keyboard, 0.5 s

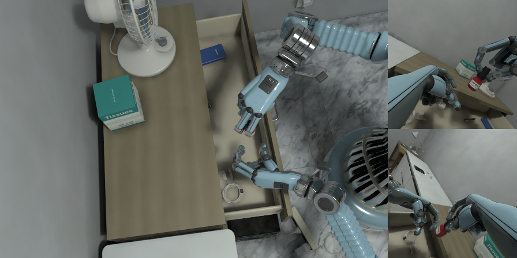R 52 925 359, -16 98 -8, -64 -17 -75, 13, tips 18 75 127, 26 103 128, 6 105 128, -9 64 57, -22 62 51. L 59 1025 314, -16 32 93, 99 1 16, 47, tips 16 -58 127, 25 -121 127, 7 -121 127, -9 -63 71, -20 -61 62. Camera 1269, -11 93 35, 99 11 0

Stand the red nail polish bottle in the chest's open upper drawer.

R> a27 f27 w111 q25 x12 L> d4 r2 s26 z14
